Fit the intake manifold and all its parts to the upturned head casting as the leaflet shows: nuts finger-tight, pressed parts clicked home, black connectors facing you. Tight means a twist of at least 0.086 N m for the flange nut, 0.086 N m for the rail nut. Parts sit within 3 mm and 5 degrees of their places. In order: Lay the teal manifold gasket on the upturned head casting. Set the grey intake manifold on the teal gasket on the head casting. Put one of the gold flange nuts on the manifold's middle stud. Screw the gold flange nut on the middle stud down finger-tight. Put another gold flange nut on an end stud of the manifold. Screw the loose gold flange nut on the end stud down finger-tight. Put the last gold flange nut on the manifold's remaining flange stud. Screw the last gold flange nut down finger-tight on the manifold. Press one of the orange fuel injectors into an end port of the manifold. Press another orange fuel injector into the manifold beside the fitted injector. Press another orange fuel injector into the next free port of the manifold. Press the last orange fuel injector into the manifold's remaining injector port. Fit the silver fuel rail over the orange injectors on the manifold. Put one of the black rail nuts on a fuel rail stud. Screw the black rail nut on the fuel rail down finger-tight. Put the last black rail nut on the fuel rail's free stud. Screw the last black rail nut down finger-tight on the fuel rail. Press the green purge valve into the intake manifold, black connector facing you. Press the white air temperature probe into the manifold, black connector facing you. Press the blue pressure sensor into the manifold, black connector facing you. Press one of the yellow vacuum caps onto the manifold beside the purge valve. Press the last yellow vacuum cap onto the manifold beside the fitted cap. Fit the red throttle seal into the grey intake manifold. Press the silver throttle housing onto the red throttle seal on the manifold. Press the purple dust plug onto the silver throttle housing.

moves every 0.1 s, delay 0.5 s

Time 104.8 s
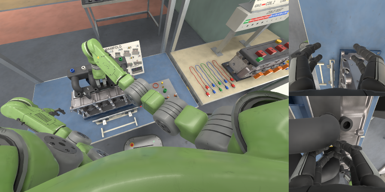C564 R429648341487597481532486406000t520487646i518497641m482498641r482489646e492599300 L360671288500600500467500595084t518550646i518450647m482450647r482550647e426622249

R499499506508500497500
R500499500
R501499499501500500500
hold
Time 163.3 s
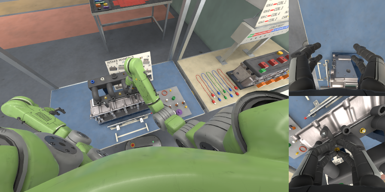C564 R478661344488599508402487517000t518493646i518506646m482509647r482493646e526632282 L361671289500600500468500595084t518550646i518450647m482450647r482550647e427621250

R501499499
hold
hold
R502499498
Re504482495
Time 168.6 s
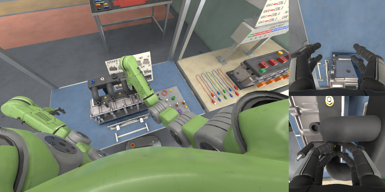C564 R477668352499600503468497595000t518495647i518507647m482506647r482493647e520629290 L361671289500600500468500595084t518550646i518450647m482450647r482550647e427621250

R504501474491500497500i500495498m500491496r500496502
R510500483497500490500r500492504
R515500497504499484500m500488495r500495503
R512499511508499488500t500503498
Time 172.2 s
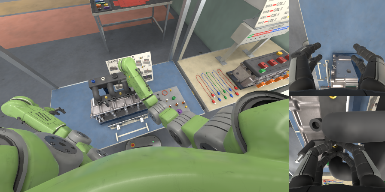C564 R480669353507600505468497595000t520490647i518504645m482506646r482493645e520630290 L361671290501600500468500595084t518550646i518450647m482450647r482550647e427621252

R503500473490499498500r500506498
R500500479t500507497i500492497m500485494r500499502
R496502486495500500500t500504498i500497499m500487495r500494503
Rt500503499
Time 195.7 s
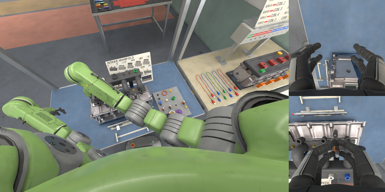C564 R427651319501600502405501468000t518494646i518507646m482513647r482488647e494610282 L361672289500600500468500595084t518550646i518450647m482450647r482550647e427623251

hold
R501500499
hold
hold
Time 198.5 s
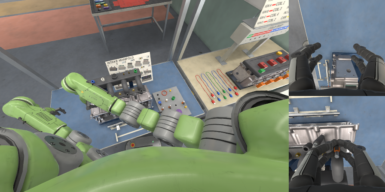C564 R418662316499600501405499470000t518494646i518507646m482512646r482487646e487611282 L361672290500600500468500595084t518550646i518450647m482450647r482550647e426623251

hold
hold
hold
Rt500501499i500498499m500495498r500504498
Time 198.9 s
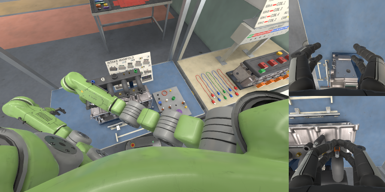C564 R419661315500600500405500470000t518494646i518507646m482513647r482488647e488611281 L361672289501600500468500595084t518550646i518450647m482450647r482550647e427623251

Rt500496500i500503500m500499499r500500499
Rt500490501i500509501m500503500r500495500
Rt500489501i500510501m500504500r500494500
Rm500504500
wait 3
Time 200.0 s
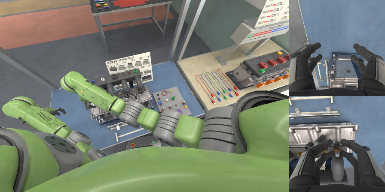C564 R419661315500600500405500469020t518482647i518518647m482518647r482482646e488610281 L361672289500600500468500595084t518550646i518450647m482450647r482550647e427623251

R512471503500499501500
R523476507501498501500
R538485513502498501500
R552494517503497502500
R561502518503497502500
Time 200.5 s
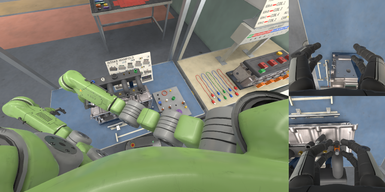C564 R419657315500600500405500469020t518482647i518518647m482518647r482482646e488609281 L361672289501600500468500595084t518550646i518450647m482450647r482550647e427623251

R565505517502496501500
R566506515502496501500
R566506513502496500500
R566506511502496499500
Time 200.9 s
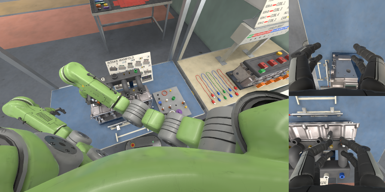C564 R428647318497600502405498467020t518482647i518518647m482518647r482482646e494610282 L361672289501600500468500595084t518550646i518450647m482450647r482550647e427623251

R565506509501496499500
R566508507500496499500
R566510505500496498500
R564515503500497498500
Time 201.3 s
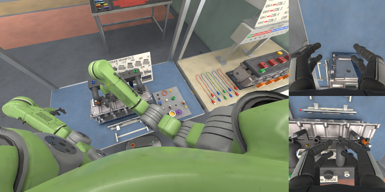C564 R453648326493600506408495462020t518482647i518518647m482518647r482482646e512618279 L361672289501600500468500595084t518550646i518450647m482450647r482550647e426622251

R561522500499497498500
R559530498499497497500
R557535497499497497500
R555539495498497497500
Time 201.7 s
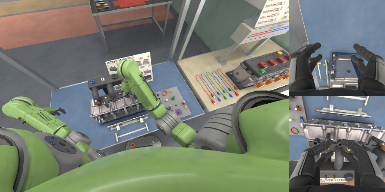C564 R479651330491599507410495457020t518482647i518518647m482518647r482482646e530623273 L361672289501600500468500595084t518550646i518450647m482450647r482550647e426623251

R551542494498497497500
R546546494499497497500
R540551494499497497500
R534555494499498497500
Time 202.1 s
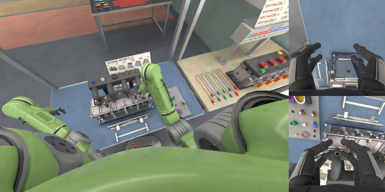C564 R504659331493600506412496453020t518482647i518518647m482518647r482482646e541627264 L361672289501600500468500595084t518550646i518450647m482450647r482550647e426623251

R530559494499499498500
R526558494499499498500
R523554494
R519543495500499498500
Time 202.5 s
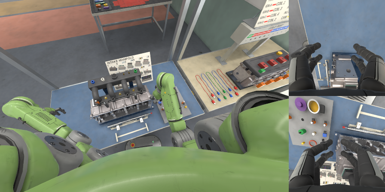C564 R525677329495600503414498449020t518482647i518518647m482518647r482482646e546634255 L361672289501600500468500595084t518550646i518450647m482450647r482550647e426623251

R514529496
R508516497
R504507498
R501502499
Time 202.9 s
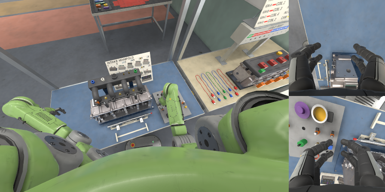C564 R538701327498600500416498446020t518482647i518518647m482518647r482482646e547639250 L361672289500600500468500595084t518550646i518450647m482450647r482550647e426623251

hold
hold
R501500499
hold
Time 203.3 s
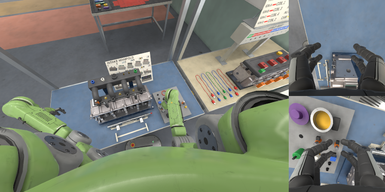C564 R544714325500600499416499446020t518482647i518518647m482518647r482482646e547641249 L360672289500600500468500595084t518550646i518450647m482450647r482550647e426623251

hold
hold
hold
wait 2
R500502500
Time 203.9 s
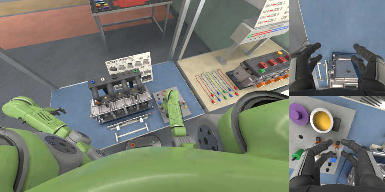C564 R544715325500600500416500446020t518482647i518518647m482518647r482482646e547641249 L361672289500600500468500595084t518550646i518450647m482450647r482550647e426623251

R500506499
R500512499500499500500
R501516499
R501515499
R501510499
hold
R501501499
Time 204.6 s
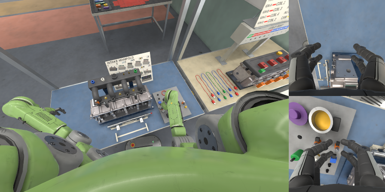C564 R544717325500600500416500446020t518482647i518518647m482518647r482482646e547641249 L361672289500600500468500595084t518550646i518450647m482450647r482550647e426623251

hold
Rt500504500i500497500m500497500r500502500
Rt500506500i500495500m500494500r500505500
Rt500506500i500495500
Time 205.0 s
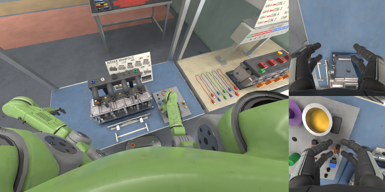C564 R544722325500600500416500445020t518482647i518518647m482518647r482482646e547642250 L361672289500600500468500595084t518550646i518450647m482450647r482550647e426623251

Rt500506500i500495500m500494500r500505500
Rt500506500i500495500m500494500r500505500
Rt500506500i500495500m500499500r500500499
Rt500505500i500494500m500500499r500500499
Ri500494500
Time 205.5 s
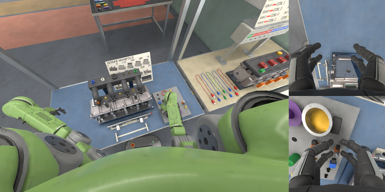C564 R544722325500600500416500445014t518486647i518516647m482516647r482484646e547642250 L361672289500600500468500595084t518550646i518450647m482450647r482550647e426623251

Rt500503498i500496497m500492497r500506498
Ri500496497m500491498r500507499
Ri500496497r500507498
hold
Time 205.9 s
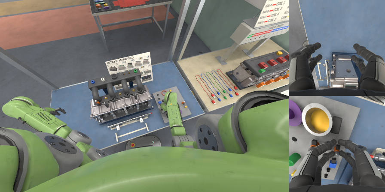C564 R544722325500600500416500445001t518493647i518510647m482513648r482486647e547642250 L361672289500600500468500595084t518550646i518450647m482450647r482550647e426623251

Rt500503499m500493497
R500499499
R500495499
R500488500
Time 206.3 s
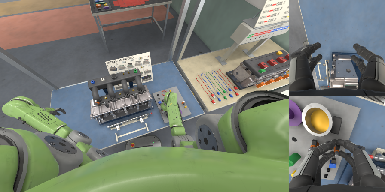C564 R544722325500600500416500445000t518495647i518508646m482512647r482486647e547642250 L361672289500600500468500595084t518550646i518450647m482450647r482550647e426623251

R498475501
R495464501
R489453503501500501500
R482447504502500501500
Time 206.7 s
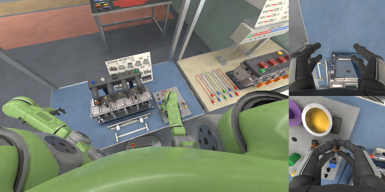C564 R544722325500600500416500445000t518495646i518508646m482511647r482486647e547642250 L361672289500600500468500595084t518550646i518450647m482450647r482550647e426623251

R478442505502500502500
R475440506501500502500t500502499
R474439506501500502500i500496499
R472440506501500502500
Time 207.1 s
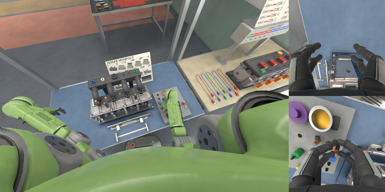C564 R543713326500600500416500445000t518495646i518508646m482511647r482486647e547641249 L360672289500600500468500595084t518550646i518450647m482450647r482550647e426623251

R468444505501500502500i500497498
R464448506501500502500
R457454506501500502500
R452459505501500502500
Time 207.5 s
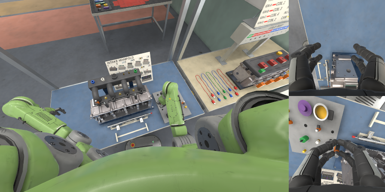C564 R534689328498600503416500445000t518495646i518508646m482511647r482486647e547637250 L361672289500600500468500595084t518550646i518450647m482450647r482550647e426623251

R448462503501500501500i500496499
R447465502501500501500
R444472500
R443480497
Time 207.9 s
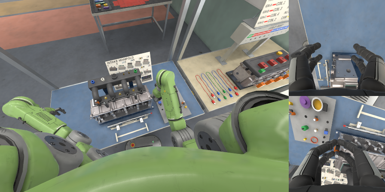C564 R521666331496600506416500445000t518495646i518508646m482511647r482486647e545631258 L361672289500600500468500595084t518550646i518450647m482450647r482550647e426623251

R442492495499500500500
R440503493
R439512490498500500500
R440515488497500499500
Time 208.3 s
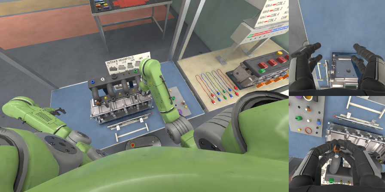C564 R496648333495600508416500445000t518495646i518508646m482511647r482486647e535619270 L361672289500600500468500595084t518550646i518450647m482450647r482550647e426623251

R445516487497500499500
R453515486497500499500
R467511489498500500500
R480507493498500500500
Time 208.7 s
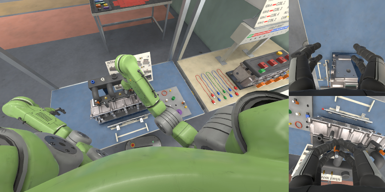C564 R474646331496600507416501446000t518495646i518508646m482511647r482486647e524617276 L361672289500600500468500595084t518550646i518450647m482450647r482550647e426623251

R492504496
R498502498
R501500499
hold
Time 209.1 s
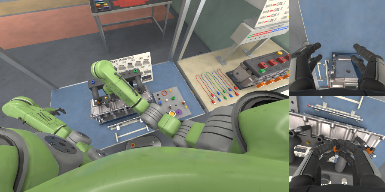C564 R451653325500600502416501446000t518495646i518508646m482511647r482486647e509618281 L361672289500600500468500595084t518550646i518450647m482450647r482550647e427623251

hold
hold
hold
hold
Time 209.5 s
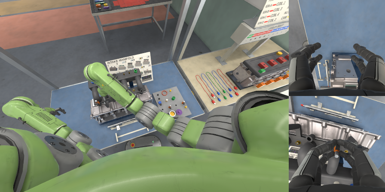C564 R445655324501600500416500446000t518495646i518508646m482511647r482486647e505618282 L361672289500600500468500595084t518550646i518450647m482450647r482550647e427623251

R503499499
hold
hold
R501499499
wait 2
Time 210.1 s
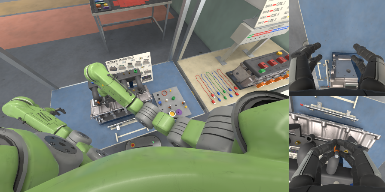C564 R445655324500600500416500446000t518495646i518508646m482511647r482486647e505618282 L361672289501600500468500595084t518550646i518450647m482450647r482550647e427623251

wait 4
R501500498
R501502498
R501506498
R501509498e500503499
R501511498e501503499
R501511499e501504499
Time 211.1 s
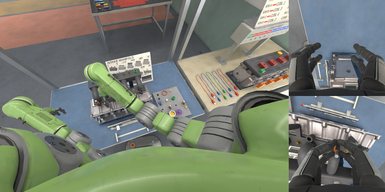C564 R445655324500600500416500446000t518495646i518508646m482511647r482486647e505618282 L361672289500600500468500595084t518550646i518450647m482450647r482550647e427623251

R501511499
R502509499
R502509499
R502510499
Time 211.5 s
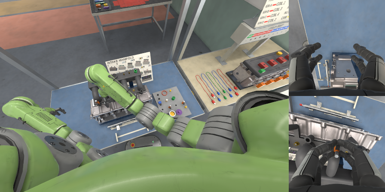C564 R445658323500600500416500446000t518495646i518508646m482511647r482486647e505619281 L361672289501600500468500595084t518550646i518450647m482450647r482550647e427623251

Rr500506499
hold
R502507499
R502505499
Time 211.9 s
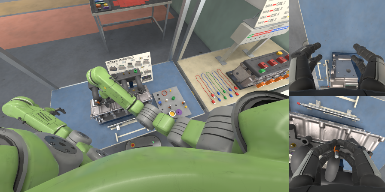C564 R445661323500600500416500446000t518495646i518508646m482511646r482486646e506621281 L361672289500600500468500595084t518550646i518450647m482450647r482550647e427622251

R502501499
R502498499
R502497499
R502496499
